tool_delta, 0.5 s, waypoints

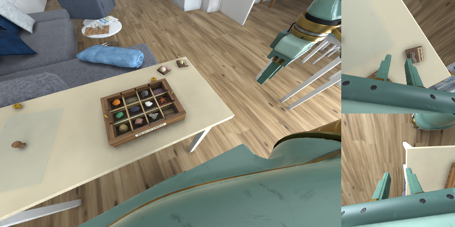R 302 251 281, 0 100 0, -82 0 -57, 35. L -633 325 -64, 0 100 0, -49 0 -87, 31. Base. Camera 1230, 0 86 50, 100 0 0

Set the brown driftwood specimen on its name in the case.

R500500500500500499500 L481557538500499440500 B500500500
